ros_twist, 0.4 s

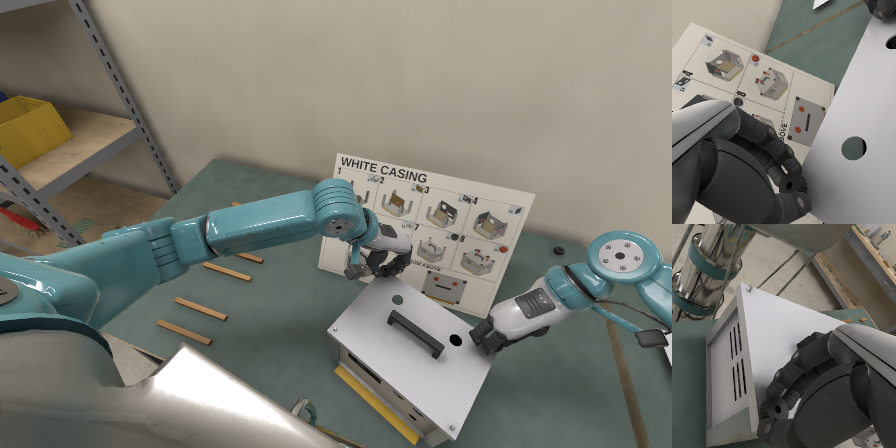R 395 -111 1006, 0 -1 -100, -61 79 -1, 17, tips 15 30 124, 24 61 125, 6 62 124. L 443 109 1006, 0 1 -100, -74 67 1, 15, tips 16 -31 124, 23 -61 124, 6 -62 124. Base. Head 28 48. Camera 97 37 1515, 59 32 -74, 47 -88 0

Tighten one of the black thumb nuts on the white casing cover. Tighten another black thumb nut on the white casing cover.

right_twist: {linear: {x: 0.000, y: 0.002, z: 0.000}, angular: {x: 0.02, y: -0.01, z: -1.99}}
right_gripper: {position: 0.001}
right_thumb: {thumb_x: 0.003, thumb_y: 0.010, thumb_z: -0.005}
right_index: {index_x: 0.001, index_y: -0.004, index_z: -0.002}
right_middle: {middle_x: 0.000, middle_y: -0.005, middle_z: -0.003}
left_twist: {linear: {x: -0.001, y: 0.000, z: 0.000}, angular: {x: 0.00, y: 0.02, z: -1.97}}
left_gripper: {position: 0.001}
left_thumb: {thumb_x: -0.005, thumb_y: 0.029, thumb_z: 0.020}
left_index: {index_x: 0.003, index_y: -0.015, index_z: 0.008}
left_middle: {middle_x: 0.000, middle_y: -0.016, middle_z: 0.008}
cmd_vel: {linear: {x: 0.000, y: 0.000}, angular: {z: 0.000}}
head: {pan: 0.00, tilt: 0.00}
